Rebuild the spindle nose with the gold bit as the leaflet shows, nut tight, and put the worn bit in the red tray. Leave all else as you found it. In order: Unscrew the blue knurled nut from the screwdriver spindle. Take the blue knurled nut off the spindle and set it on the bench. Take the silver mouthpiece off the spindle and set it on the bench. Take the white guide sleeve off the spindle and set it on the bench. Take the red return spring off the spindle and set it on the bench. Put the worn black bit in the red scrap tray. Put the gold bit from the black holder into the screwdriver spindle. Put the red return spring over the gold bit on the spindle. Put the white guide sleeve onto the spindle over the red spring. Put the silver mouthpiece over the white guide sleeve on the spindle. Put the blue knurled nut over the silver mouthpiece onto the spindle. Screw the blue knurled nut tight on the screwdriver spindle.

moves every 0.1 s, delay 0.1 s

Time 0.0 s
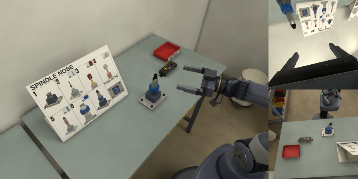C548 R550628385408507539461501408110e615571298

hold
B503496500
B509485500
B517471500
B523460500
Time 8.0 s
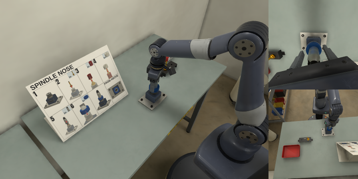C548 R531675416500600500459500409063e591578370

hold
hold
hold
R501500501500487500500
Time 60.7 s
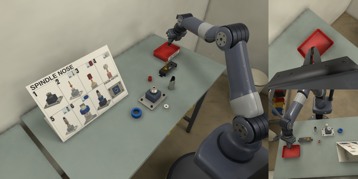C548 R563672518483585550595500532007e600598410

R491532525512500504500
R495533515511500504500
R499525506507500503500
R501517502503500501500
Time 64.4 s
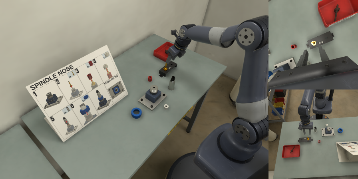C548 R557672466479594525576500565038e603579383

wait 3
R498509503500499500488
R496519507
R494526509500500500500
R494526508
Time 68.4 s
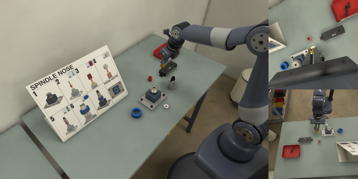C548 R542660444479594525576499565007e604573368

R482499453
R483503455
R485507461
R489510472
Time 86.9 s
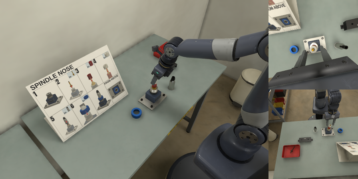C548 R531662415477596518560500580047e607571358

R542500520500510500500
R545512525500513500500
R543521526500514500500
R541526527500514500500
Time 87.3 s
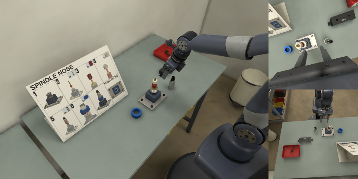C548 R548660422479596521571500571047e614570355

R533526524501511500500
R521524518501508500500
R510517510
R503508504
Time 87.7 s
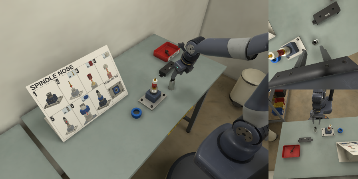C548 R561671432482595524581500558047e613570359

hold
hold
R501499500500501500500
hold
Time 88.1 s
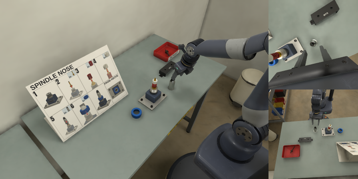C548 R562673433483595525582500557047e612570360

hold
R498513504
R495528508
R494539510
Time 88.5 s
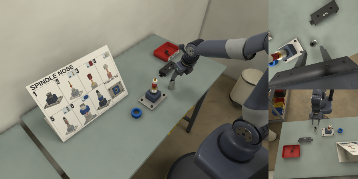C548 R562675433483595525582500557047e611571362

R494541510
R495533508
R497524506
R498515504
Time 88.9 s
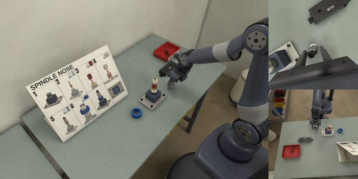C548 R559692438483596524582500557047e603575374

R499510502
R500505501
hold
hold
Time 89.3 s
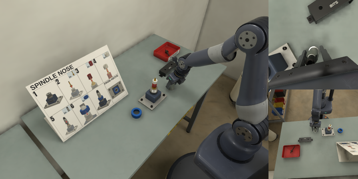C548 R558697439483595525582500557047e600577378

hold
R500500500500500500473
hold
hold
hold
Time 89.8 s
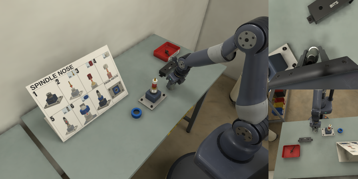C548 R558697439483595525582500557033e600577378

hold
hold
R501495499
R501487499500499500500
R500475499500498500500
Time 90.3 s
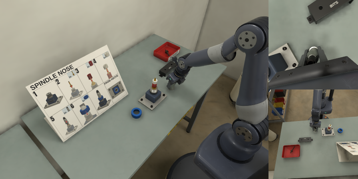C548 R558696439483595525582500557032e600577378

R499461499500496500500
R496453497500494500500
R492449494500493500500
R488452490500492500500
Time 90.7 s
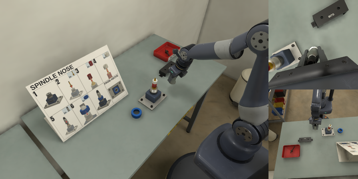C548 R558684439482595524580500560032e606573369

R483454487500492500500
R477460482500492500500
R471466478500492500500
R466473474499492500500
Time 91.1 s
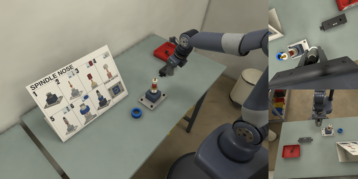C548 R550662432479595522571499571032e611571360

R462480472499492500500
R465491474500493501500
R471504477500495501500
R481511485500497501500
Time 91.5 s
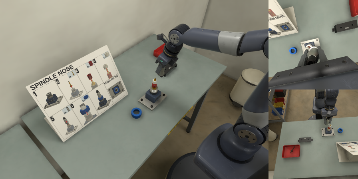C548 R534653421477595519562499578032e609570358

R492514493
R499511499
hold
hold
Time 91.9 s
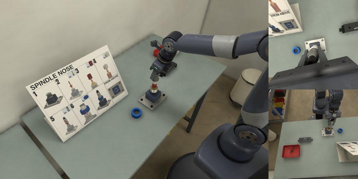C548 R529658417476595518560500580032e606571359

hold
R501501500
R501503500
R501503500
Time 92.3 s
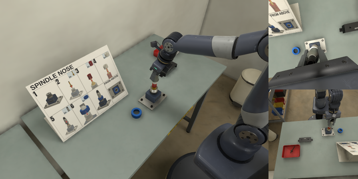C548 R529659417476595518560500580032e605571359

R501503500
R501504499
R501504499
hold
